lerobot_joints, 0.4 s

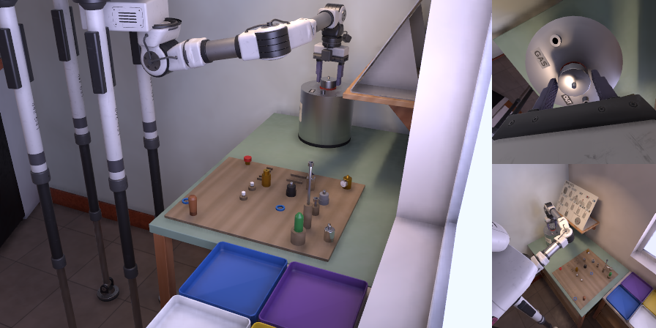R joints 16 102 -89 84 -78 93 2, 753 254 218, 0 0 -100, 92 -40 0, 64. Torso joints 665. Base. Camera 736 -1438 741, -14 88 -46, 99 16 0
{"j1.pos": 16.4, "j2.pos": 101.7, "j3.pos": -88.6, "j4.pos": 84.3, "j5.pos": -78.5, "j6.pos": 92.7, "j7.pos": 2.0, "grip.pos": 58, "t1.pos": 664.5, "forward.pos": 0.0, "left.pos": 0.0, "turn_left.pos": 0.0}

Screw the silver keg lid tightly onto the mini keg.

{"j1.pos": 16.6, "j2.pos": 99.6, "j3.pos": -86.3, "j4.pos": 84.7, "j5.pos": -80.5, "j6.pos": 94.5, "j7.pos": -47.3, "grip.pos": 58, "t1.pos": 664.6, "forward.pos": -0.1, "left.pos": 0.1, "turn_left.pos": 0.0}
